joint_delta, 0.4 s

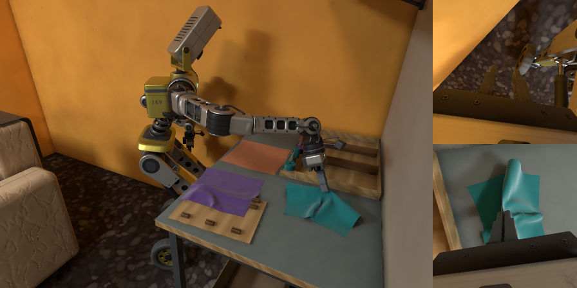R joints 90 62 -96 68 66 -73 39, 545 -551 807, 25 -40 -88, -49 -84 24, 2. L joints -62 14 0 125 0 -68 20, 30 288 510, -8 14 -99, 11 -98 -15, 30. Torso joints 267. Base. Camera 173 -1263 1321, 2 90 -44, 100 -3 -1

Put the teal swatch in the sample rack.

R498393483431448455526502 B500500500
